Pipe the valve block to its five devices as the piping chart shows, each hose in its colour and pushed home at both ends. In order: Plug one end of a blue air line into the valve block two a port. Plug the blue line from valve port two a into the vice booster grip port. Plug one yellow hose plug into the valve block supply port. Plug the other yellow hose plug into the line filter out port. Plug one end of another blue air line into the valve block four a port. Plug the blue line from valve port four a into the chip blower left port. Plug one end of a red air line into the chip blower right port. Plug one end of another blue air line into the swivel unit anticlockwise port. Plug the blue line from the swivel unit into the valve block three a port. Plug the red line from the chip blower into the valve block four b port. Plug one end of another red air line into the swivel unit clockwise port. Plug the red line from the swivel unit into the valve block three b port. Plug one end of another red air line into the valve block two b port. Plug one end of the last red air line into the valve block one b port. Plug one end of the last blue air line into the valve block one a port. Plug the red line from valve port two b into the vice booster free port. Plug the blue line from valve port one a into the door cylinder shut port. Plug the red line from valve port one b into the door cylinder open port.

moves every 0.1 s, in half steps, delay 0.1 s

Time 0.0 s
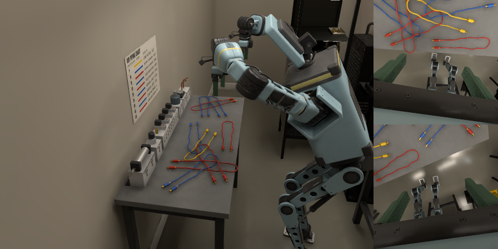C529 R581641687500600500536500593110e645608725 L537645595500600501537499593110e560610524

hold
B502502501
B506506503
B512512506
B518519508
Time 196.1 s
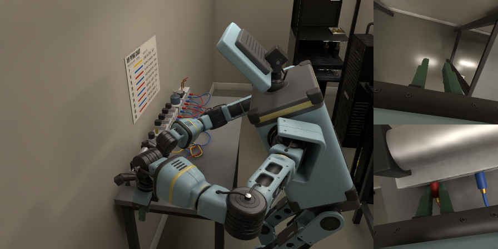C529 R453722532458590510522500598014e530675581 L460685435482598505522499598028e531639388

R499498502499502502500
R500498502500502500500
R500498502
hold
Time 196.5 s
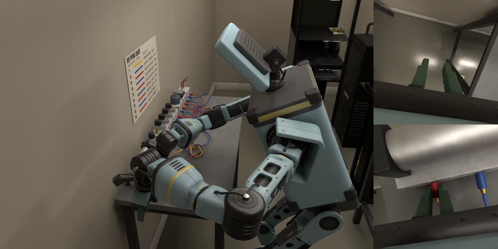C529 R453722532459591509522500598014e530676582 L459685435482598505522499598028e531639388

hold
R500498502500502502515
hold
hold
R502502500500500500500
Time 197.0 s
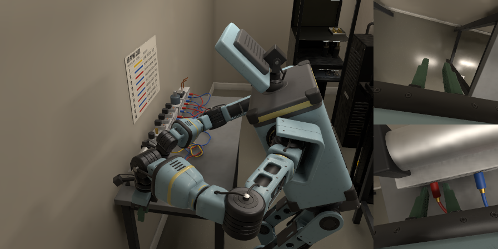C529 R453722533458590509522500598029e531676582 L459685435482598505522499598028e531639389

Re499494502
hold
R500494500500500498500
R506488499
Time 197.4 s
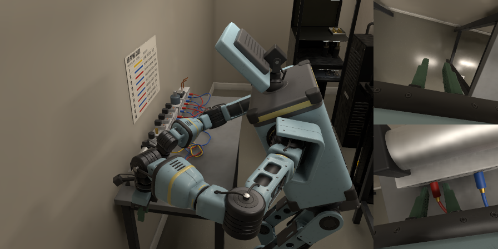C529 R453722533458590509522500598029e530675582 L459685435482598505522499598028e531639388

R514470499499500496500
R524456505499500494500
R533448519499500494500
R541450542498500492500
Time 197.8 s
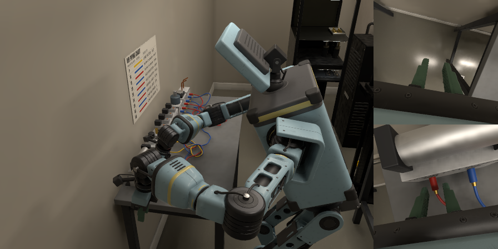C529 R457715533461592508522501598029e530673585 L459685435482598505522499598028e531639389

R545458569498500492500
R547468592498500492500e518500594
R546476608500500492500
R546476614500500492500
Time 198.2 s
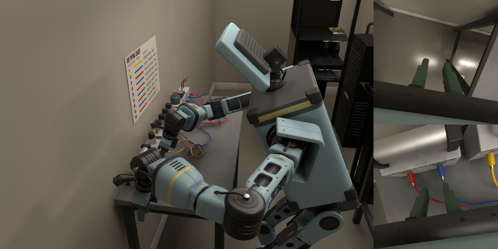C529 R466706549465594507522501598029e532673600 L459685435482598505522499598028e531639389

R548478614498500492500
R548480616498500492500
R548480616498500492500e555490592
R549480618500500492500e558486589
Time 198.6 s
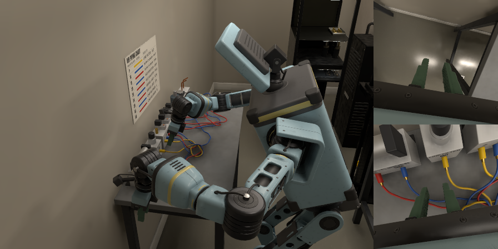C529 R476701574470595506521501598029e542674621 L459685435482598505522499598028e531639388

R548478616501500494500e563484582
R548478614499500494500e568484576
R546476614499500494500e570478570
R548480616498500492500
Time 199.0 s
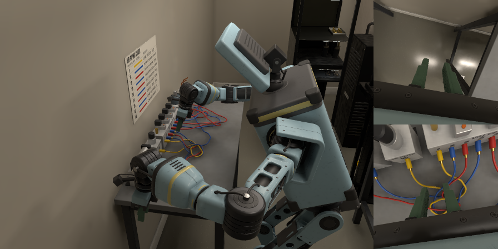C529 R487696598474596505521501598029e555671639 L459685435482598505522499598028e531639388

R548478614498500492500
R548478614500502492500
R548478614501502494500
R547478612499500494500
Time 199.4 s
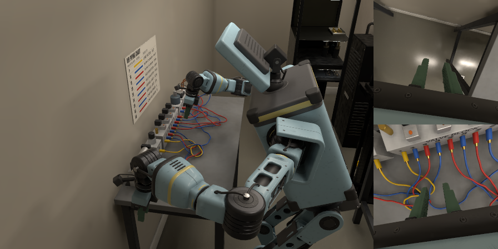C529 R497692623479598505522500598029e571666652 L459685435482598505522499598028e531639388

R544478607499500494500
R539480596501500494500
R530486573
R520490551499500496500
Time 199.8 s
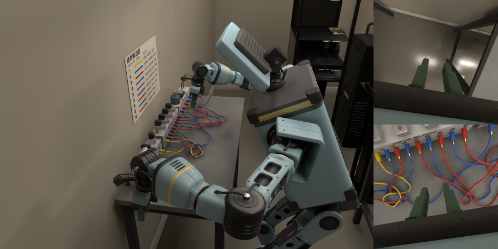C529 R506687645483598504521500598029e585660659 L459685435482598505522499598028e531639388

R510494526500500498500
R502498510
R500500502
hold
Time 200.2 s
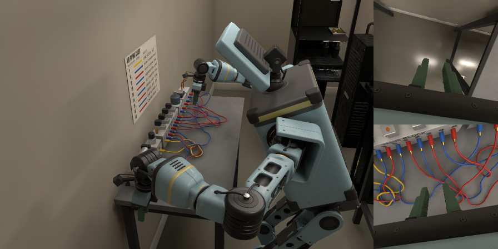C529 R508686650483599503521500598029e589658660 L459685435482598505522499598028e531639388

hold
hold
hold
hold
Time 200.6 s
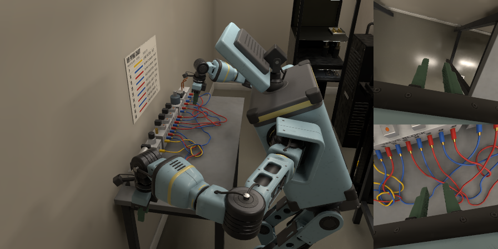C529 R508686650483599503521500598029e589658660 L459685435482598505522499598028e531639388

hold
hold
hold
hold
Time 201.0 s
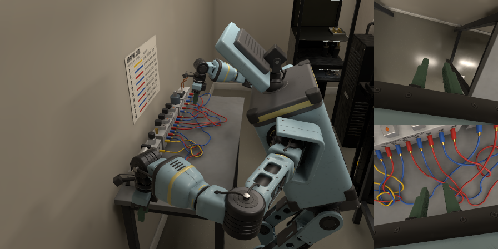C529 R508686650483599503521500598029e589658660 L459685435482598505522499598028e531639388

done
